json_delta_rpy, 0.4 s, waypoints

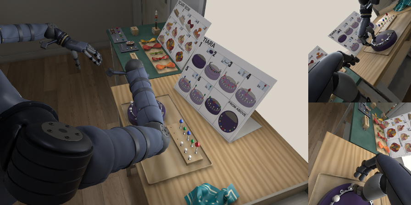R 601 97 80, 3 -4 -100, 79 61 0, 13, tips 14 33 124, 24 62 125, 7 62 125, -10 40 66, -21 39 59. L 545 365 146, 15 -31 -94, -41 85 -35, 96, tips 15 12 123, 21 -106 124, 4 -106 125, -13 -107 122, -28 -104 102. Base. Camera 7 -477 738, 59 47 -66, 63 -78 1

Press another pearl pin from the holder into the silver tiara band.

{"right": {"position": {"x": 0.4, "y": -1.7, "z": -9.9}, "rotation": {"roll": -0.2, "pitch": 0.3, "yaw": -0.1}, "grip": 0.20, "thumb": {"thumb_x": 1.9, "thumb_y": -5.6, "thumb_z": 2.0}, "index": {"index_x": 0.0, "index_y": -0.4, "index_z": 0.0}, "middle": {"middle_x": 0.0, "middle_y": -0.8, "middle_z": 0.0}, "ring": {"ring_x": 0.0, "ring_y": 0.0, "ring_z": 0.1}, "little": {"little_x": 0.1, "little_y": 0.3, "little_z": -0.3}}, "left": {"position": {"x": 1.7, "y": 0.3, "z": -1.0}, "rotation": {"roll": 0.0, "pitch": 0.1, "yaw": 0.0}, "thumb": {"thumb_x": 0.0, "thumb_y": -0.1, "thumb_z": 0.0}}}
